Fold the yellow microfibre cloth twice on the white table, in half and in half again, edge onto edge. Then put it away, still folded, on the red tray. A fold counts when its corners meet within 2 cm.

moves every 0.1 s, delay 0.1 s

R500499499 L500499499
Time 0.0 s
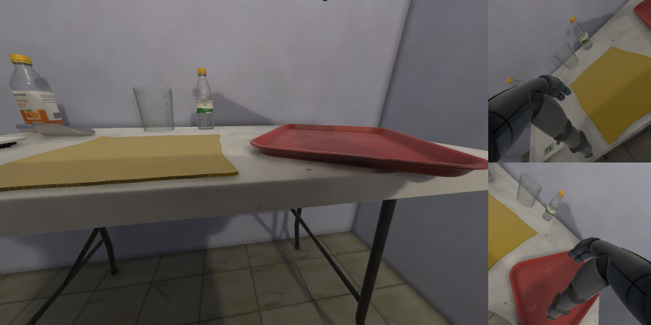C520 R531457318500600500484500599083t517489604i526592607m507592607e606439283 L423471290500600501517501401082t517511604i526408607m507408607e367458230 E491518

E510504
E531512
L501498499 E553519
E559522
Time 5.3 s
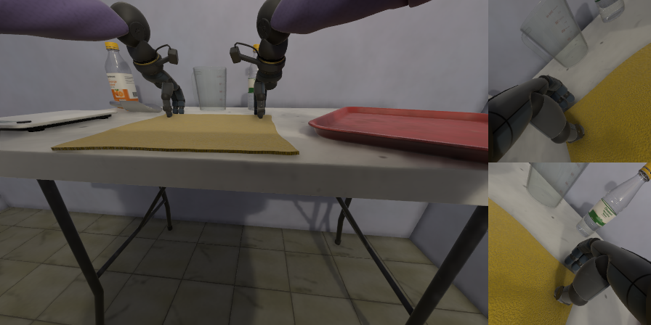C525 R511516373500600500504500600042t517512605i526569606m507569606e556469288 L447514378500600500496500400042t516489605i526431606m507431606e401474293 E506524

R501498496i500495500m500495500 L500497496t501495500i500505500m500505500
R501498496t500504500i500495500m500495500 Li500505500m500505500
R501499496t500504500i500495500m500495500 L501498496t500496500i500505500m500505500
R501499495t500499500i500495500m500495500 L501498496t500496500i500505500m500505500
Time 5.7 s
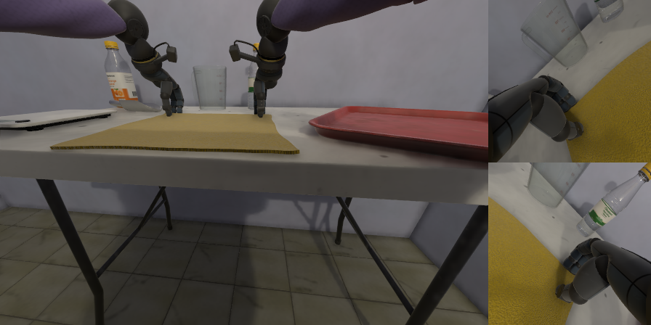C525 R511515372500600500504500600031t517515605i526562607m507562607e557468288 L447514376500600499497500400031t516484605i526438607m507438607e400474292 E506524

Ri500495500m500495500 L500498496t500496500i500505500m500505500
R501499496i500495500m500495500e500508500 L501498496t500496500i500505500m500505500
R500499495i500495500m500495500 Lt500496500i500505500m500505500
R501499495i500495500m500495500 L500499497t500496500i500505500m500505500
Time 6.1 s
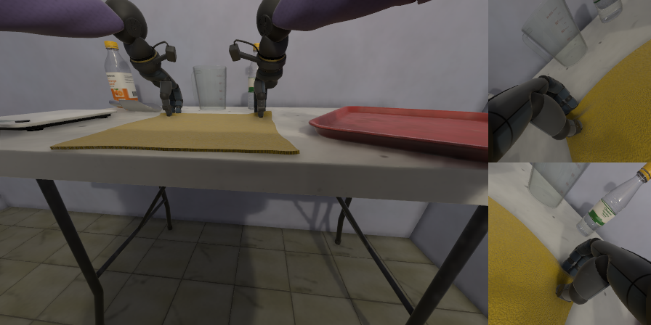C525 R511515371500600500504500600025t517516605i526556607m507556607e559469288 L447513375500600500497500400021t516480605i526444607m507444607e399474291 E506524

Ri500495500m500495500 L500499496t501495500i500505500m500505500
R501499496i500495500m500495500 L500499496i500505500m500505500
R500499496i500495500m500495500 L501499496t500495500i500505500m500505500
R500499496i500495500m500495500 L501498496t500495500i500505500m500505500
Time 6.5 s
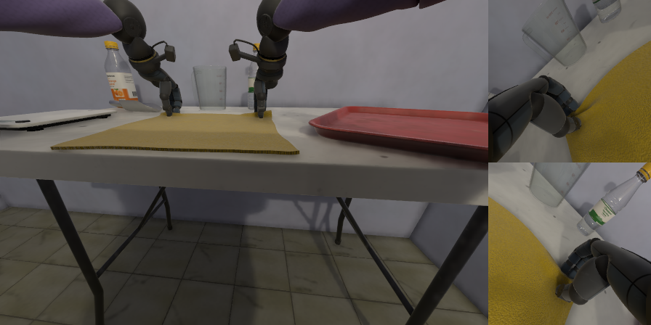C525 R511515370500600500504500600019t517515605i526550607m507550607e561469288 L447514374500600500497500400011t517476606i526450607m507450607e398474291 E506524

R500499496i500495500m500495500 L501499497t500495500i500505500m500505500
R501499496i500495500m500495500 L501499497t500495500i500506500m500506500
R501498496i500495500m500495500 L501498497t500494500i500506500m500506500
R501497498t500509499i500497498m500498499 Li500506499m500506499
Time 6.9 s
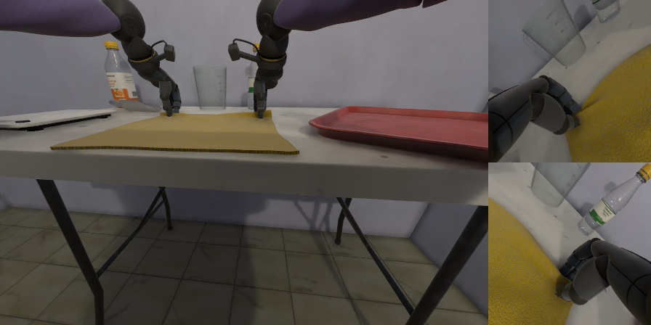C525 R511515369500600500504500600013t517515605i526544607m507544607e561469288 L447513373500600500497500400003t516473606i526454607m507454607e398474290 E506524

R501496499t501522496i500490494m500495497 L500497499t502485496i500510495m500507497
R501495498t503532490i500483489m500491495 L500495498t503472489i500518489m500512494
R500489494501500500500t503530488i500482488m500490495 L501489495502500500500t505463482i500524484m500515492
R500482490503500500500i500481488m500490495 L501482491503500500500m500514492
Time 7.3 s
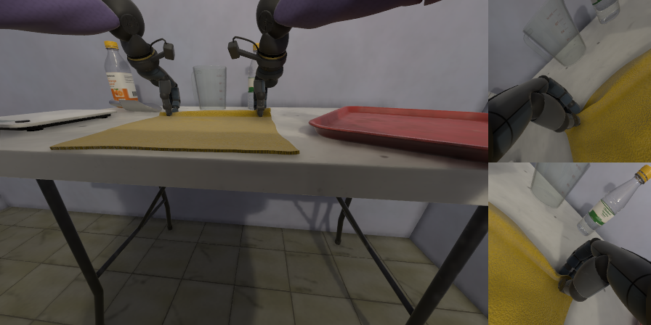C525 R511514368500600500504500600000t517525605i526540605m507540605e562468288 L447513373500600500496500400000t516472607i526457607m507457607e398474290 E506524

R500475486504500500500t503529488m500489495 L501474487504500500500e492490495
R499472484504500500500i500480487 L501471485505500500500m500514492e491488494
R499480489503500500500t503530487m500489494 L500479489
R501492495t503531487
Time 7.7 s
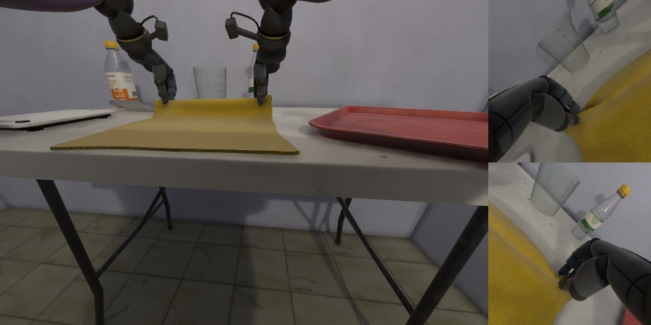C525 R510505364500600505504495600000t517525605i526539606m507540606e568463287 L447503368500600506497506400000t517470607i526457607m507457607e393470287 E506524

hold
L501499499
Rt503531486
hold
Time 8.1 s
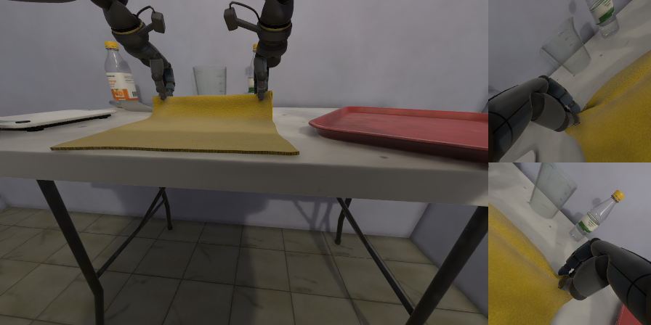C525 R510503363500600506504494600000t517525605i526540606m507540606e569462287 L447502367500600506497506400000t517470607i526457607m507457607e393469287 E506524

R500499500
hold
hold
hold
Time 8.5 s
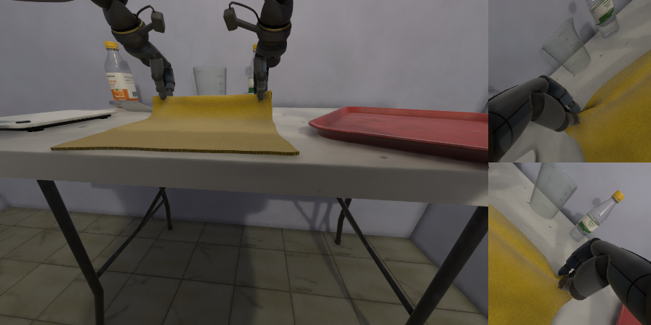C525 R510503363500600506504494600000t517525605i526540606m507540606e568462287 L447502367500600506497506400000t517470607i526457607m507457607e393469287 E506524

R501500499 L501499499
L501500499
Re495498497 Le504497500
R500499499e492495495 Le506493498
R500498498e491495494 Le507491497
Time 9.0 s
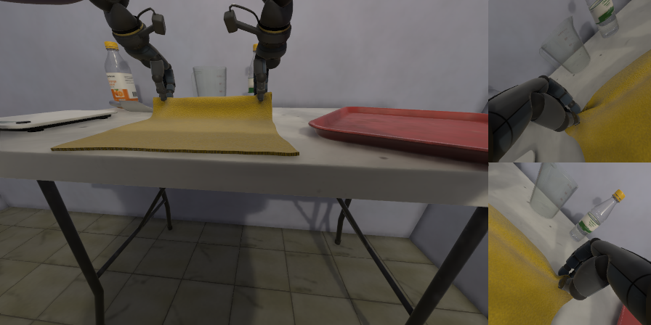C526 R510505363500600506504494600000t517525605i526540606m507540606e568463287 L447503367500600506497506400000t517470607i526457607m507457607e393470287 E506524

Re490496493 L501502499e507491497
Re489495492 L501501500e508490496
Re488494492 Le508489496
Re488495492 L500499498e508490496
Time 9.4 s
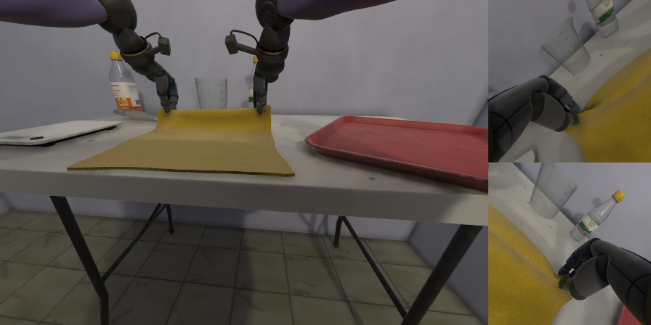C525 R510513365500600506504494600000t517525605i526540606m507540606e565467286 L448511369500600506496506400000t517470607i526457607m507457607e395473286 E506524

R501499499e488496492 Le508491497
Re488496493 L501498499e508492497
R501498498e490497494 Le507494498
Re493498495 L501497498
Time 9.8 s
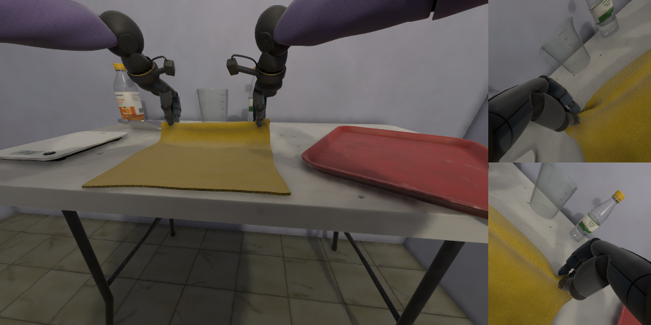C525 R510521367501600506504494600000t517525605i526540606m507540606e561472284 L448520371500600506497506400000t517470607i526457607m507457607e397477286 E506524

L501498498
hold
hold
hold
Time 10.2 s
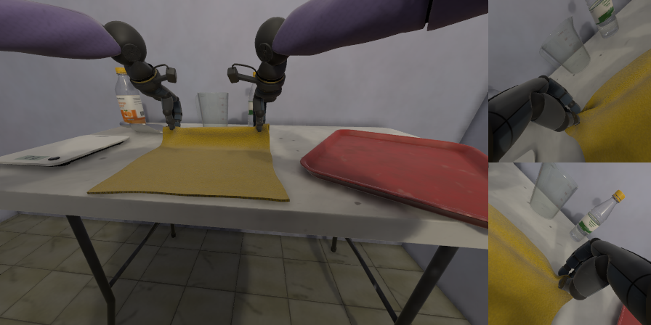C525 R510524367501600506504494600000t517525605i526540606m507540606e560474283 L448522371500600506497506400000t517470607i526457607m507457607e398478286 E506524

hold
hold
hold
hold
R501490487503501500500 L500490487503500500500
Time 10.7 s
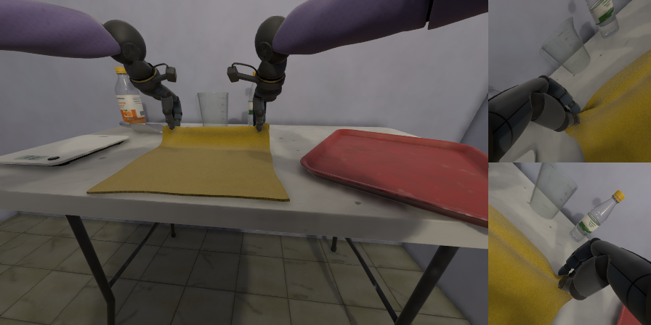C525 R510524367501600506504494600000t517525605i526540606m507540606e560474283 L448522371500600506497506400000t517470607i526457607m507457607e398478286 E506524

R500482475506501500500 L499482475506500500500
R501479467508500500500 L499478468507500500500
R501481463508500500500 L499481464508500500500
R500484460508500500500 L498484460508500499500
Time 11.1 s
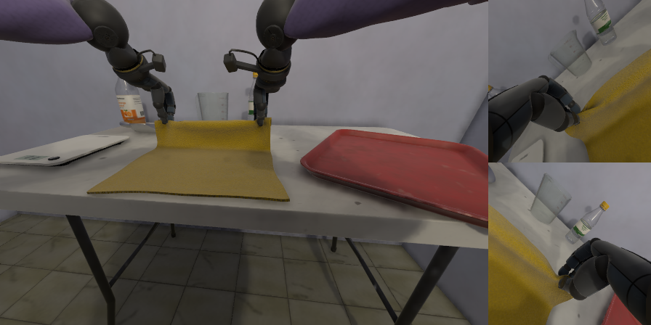C525 R510517357500599515504485599000t517525605i526540606m507540606e570469283 L447515361500599515496515401000t517470606i526457607m507457607e390476281 E506524

R499489456509500500500e521490495 L498489456509501499500e475499478
R499495453509500499500e517493495 L498495453509501500500e477500478
R499502452509500499500e512500497 L498501452509500500500
R499509454508500500500e507506499 L498508453509500500500
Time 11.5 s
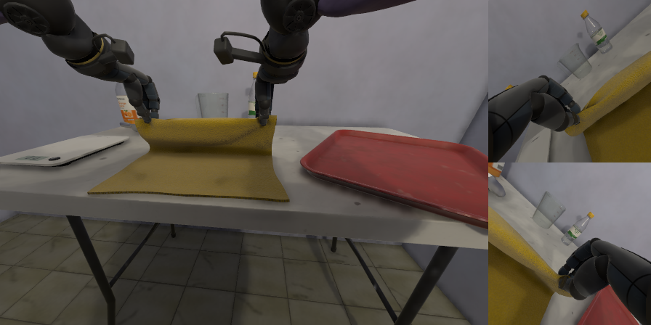C525 R510514338501596529504471596000t517526605i526540606m507540606e580465281 L446512342501596529496529404000t517470606i526457608m507457608e379476271 E506524

R499516456507500500500e502511500 L498515456507500500500
R499521459506500499500e498515502 L498521459506500500500
R499525463505500499500e494519502 L499526462505500500500
R499527468503500500500e493520502 L499527467503500500500
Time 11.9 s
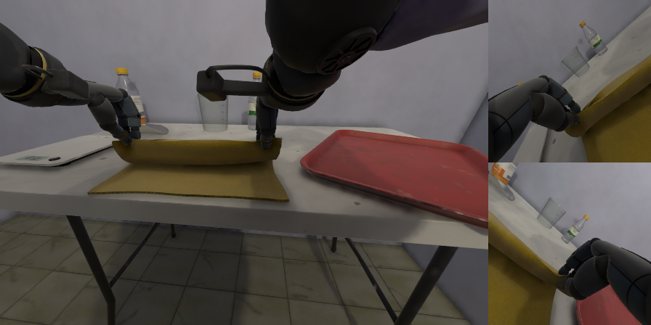C525 R509522320501592539504461592000t517526605i526540606m507540606e582469281 L445520323502592539496539408000t517470606i526457608m507457608e371481262 E506524

R500523475 L499522475
R501518483 L499517483
R500508491500500499500 L500508492
R500501497
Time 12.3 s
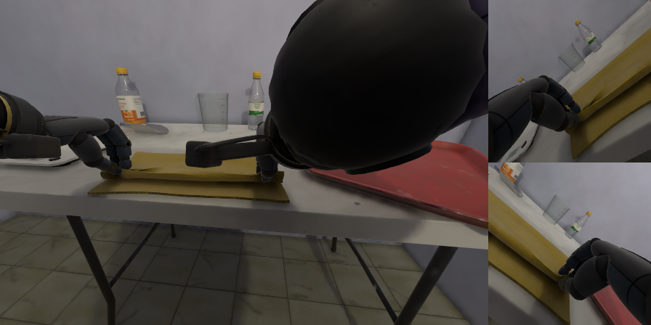C525 R509532311501591541504459591000t517526605i526540606m507540606e580477282 L445530314502591541497541409000t517470606i526457608m507457608e370486257 E506524

hold
hold
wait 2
R502498500
hold
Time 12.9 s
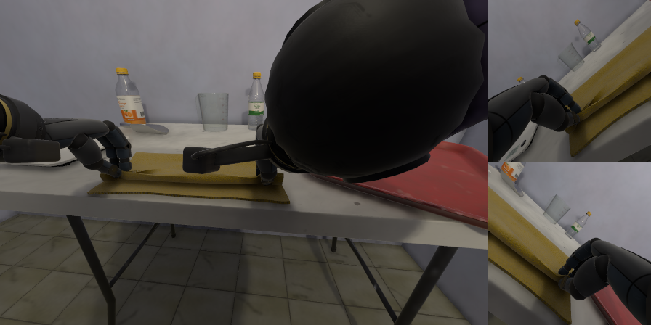C525 R509532310501591541504459591000t517526605i526540606m507540606e579477282 L445530314502591541497541409000t517470606i526457608m507457608e370486257 E506524

R501499500 L500499500
hold
hold
R501497498496500500500 L500497498497500500500
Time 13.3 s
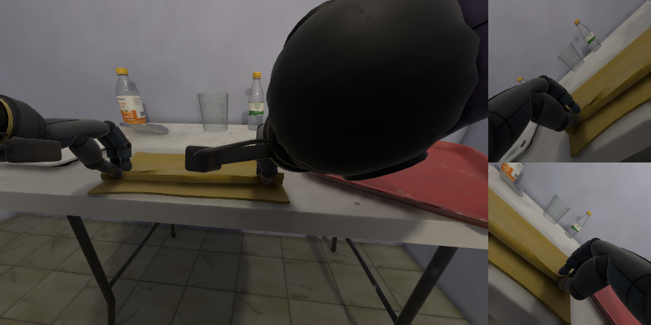C525 R509532311501591541504459591000t517526605i526540606m507540606e579477282 L445530314502591541497541409000t517470606i526457608m507457608e370486257 E506524

R501496497492500501500t502524491i500488491m500495497 L500496497492500501500t503472487i500517489m500509495
R501496497488500501500t500503499i500510500m500515501 L501495497488500501500t501494496i500497497m500492499
R501496497485500501500t500482501i500531501m500530502e506492499 L501496497485500501500t500515500i500480499m500479500
R501496495484500501500t500475500i500535500m500532500 L500496495483500501500t500521500i500475499m500475499
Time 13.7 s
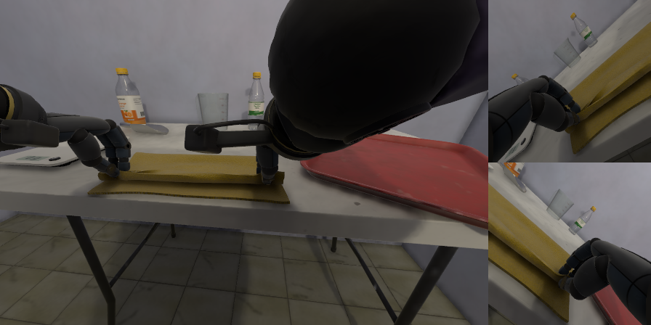C525 R509531310501595530504470595000t517527605i526543606m507543606e581477281 L445530314501595531496531405000t517469606i526456607m507456607e370484258 E506524

R500496492483500501500t500476500i500526499m500523499 L500496493483500501500t499522500i500477499m500479499
R500497488482500501500t499488499m500513498 L501497489482500500500t500511499i500489499m500489499
R499498485482499501500 L501497485482500500500i500497500m500497500
R499497483483499501500t500499500m500502500e503498499 L500497482483500501500
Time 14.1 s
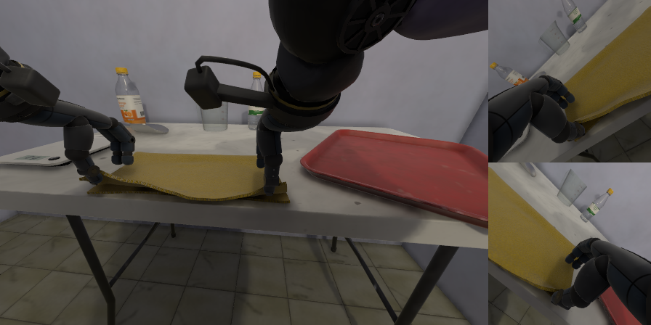C525 R509530306500600505505495600057t517503605i526576607m507576607e584474281 L444529310500600505496505400044t517489606i526430606m507430606e371480260 E506524

R500494483485500501500e502496499 L501494483485500501500
R504483492491500500500e505491498 L504484492490500501500
R509473503497499500500e508486497 L508474503496501500500
R515474509500497500500 L514476509500504500500e509489514
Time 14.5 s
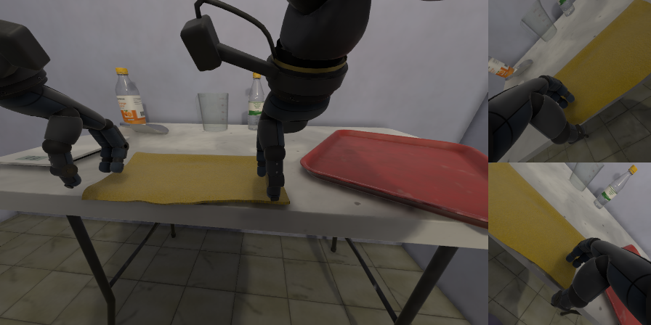C525 R509527300499599484504516599061t517502605i526578607m507578607e585472280 L445526304499599483496483401044t517490605i526430607m507430607e372478262 E506524

R519481509502493501500 L518483509501509500500
R519488507503489501500 L517490507502513499500
R517492505504487501500 L514495505502516499500
R519492507504486501500 L515496506502517499500
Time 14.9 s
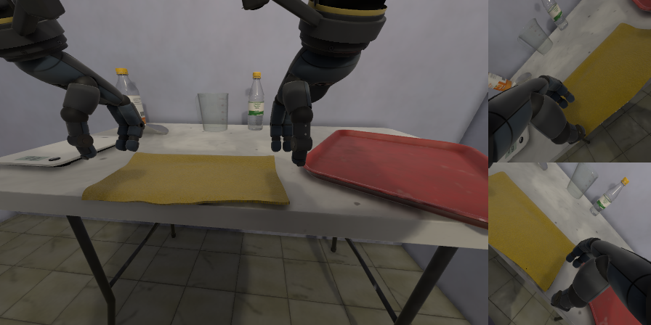C525 R516519304500599485494515599061t517502605i526578607m507578607e594467277 L451518308498599484484484403044t517490605i526430607m507430607e375474267 E506524

R525491509504486501500 L519495507502517499500
R528491510504486501500 L522495508502517499500
R528491510504486501500 L523496508502517499500
R527491509504486501500 L523496508502517499500
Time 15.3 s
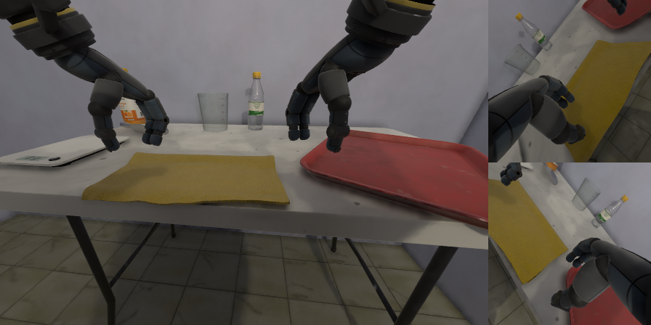C525 R526515309501600492472508596061t517502605i526578607m507578607e607468270 L459517311495599488459487410044t517490605i526430607m507430607e379475271 E506524

R526491509504486501500 L524496508502517499500
R523493508504486501500e518500483 L524496507502517499500
R520494506503486501500 L523497507502517499500e516499513
R518494506503486501500 L524497506502517499500e517499513
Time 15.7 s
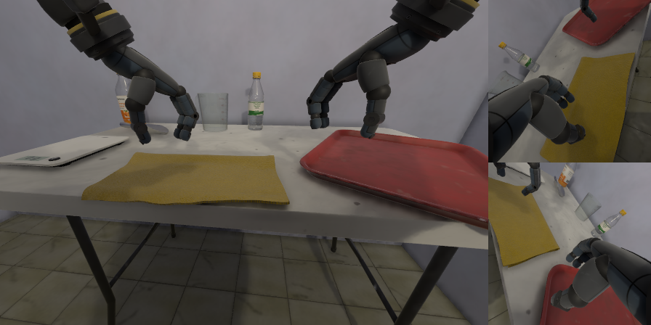C525 R538512313500600498453502588061t517502605i526578607m507578607e617468261 L469516315494599492436490424044t517490605i526430607m507430607e385475277 E506524

R518494506503486502500 L526498505501517499500e519501514
R519495506502485502500 L527500504501517499500
R520495507502485502500 L527501503501517499500
R519495506502485502500 L528501501500517499500
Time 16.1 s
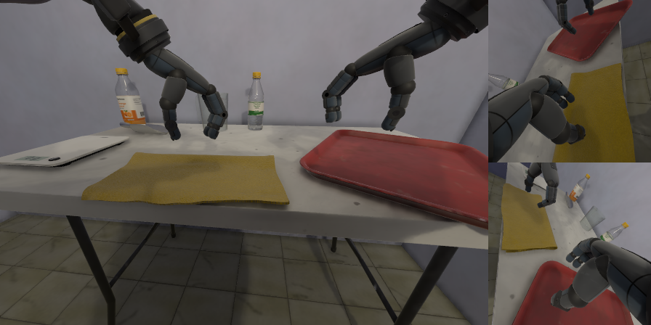C525 R546510316498600501435498576061t517502605i526578607m507578607e623469255 L481516318493600496418492443044t517490605i526430607m507430607e393475283 E506524

R518495506502485502500 L529502500500517499500
R516495506502485502500 L529502500501517498500
R514497505502485501500 L527502501501517498500
R513497504502485501500 L522502501500517499500
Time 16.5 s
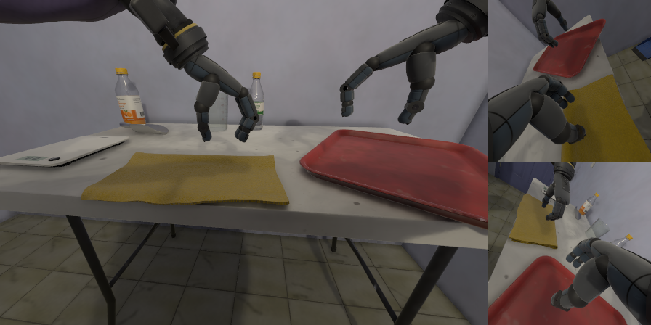C525 R554509320494600503420493559061t517502605i526578607m507578607e625472251 L493517319494600498406493466044t517490605i526430607m507430607e404477289 E506524

R513497503502485502500 L518502500500517499500
R511496503502486502500 L519503499501516499500
R508497503502487501500 L521506499501515499500e526505507
R504498501501490501500 L521513500500513500500
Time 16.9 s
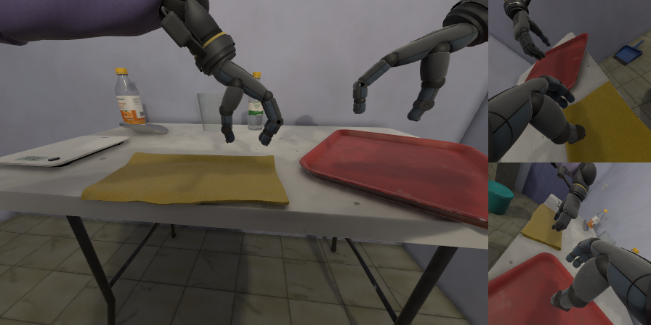C525 R560508322490599504409489540061t517502605i526578607m507578607e625475252 L503518320495600500401495491044t517490605i526430607m507430607e414480292 E506524

R501498500500492500500 L518518500500509500500
L511512498500505500500
L503503499
L499499499
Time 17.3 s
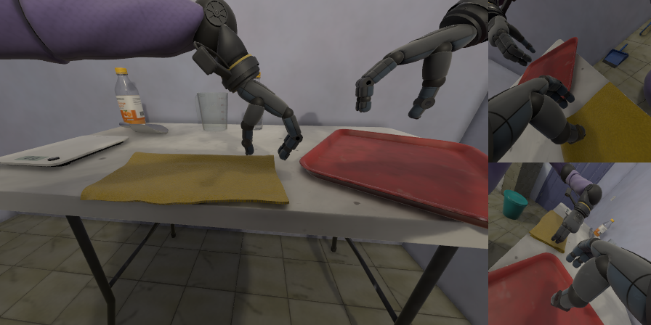C525 R561508322489599503405489528061t517502605i526578607m507578607e623475254 L511524320495600500400495506044t517490605i526430607m507430607e423483294 E506524

hold
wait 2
R499499499
R498499498 L498499498
hold
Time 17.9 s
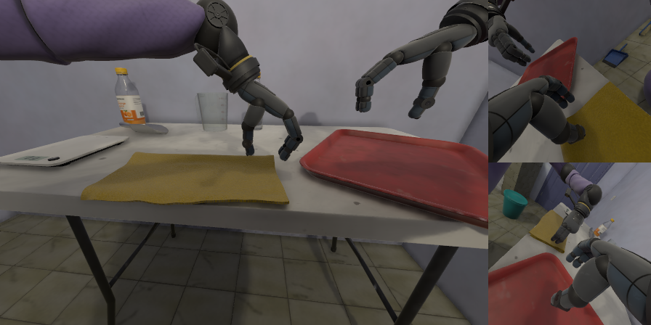C525 R561508322489599503405489529061t517502605i526578607m507578607e624475254 L511525320495600500400495506044t517490605i526430607m507430607e423483294 E506524

hold
hold
L499505494
L499512489500501500500
L499516490
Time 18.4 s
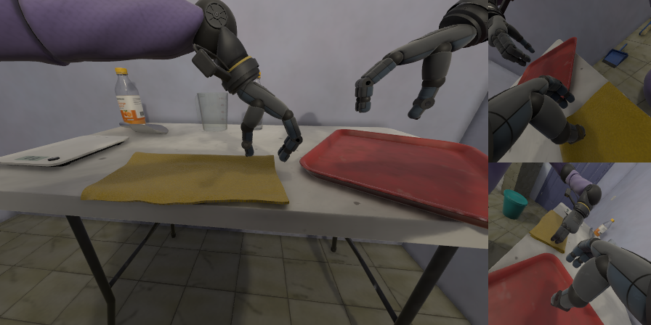C525 R560508322489599503405489529061t517502605i526578607m507578607e624475254 L510526319495600500400495506044t517490605i526430607m507430607e422484294 E506524

L499516493
L499515496
L499511498
L499506499
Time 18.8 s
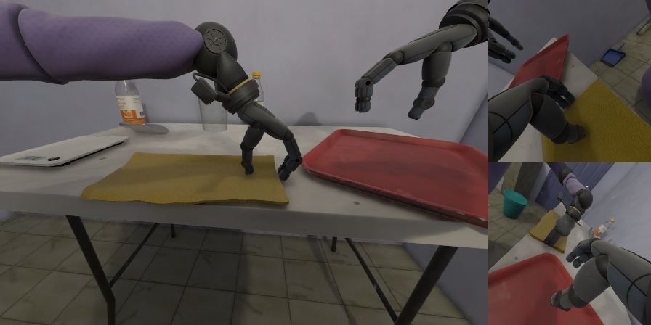C525 R560508322489599503405489529061t517502605i526578607m507578607e624475254 L510533316495600500400495507044t517490605i526430607m507430607e421488293 E506524

Lt500499501
hold
hold
Lt500495500i500505500m500505500
L498501499
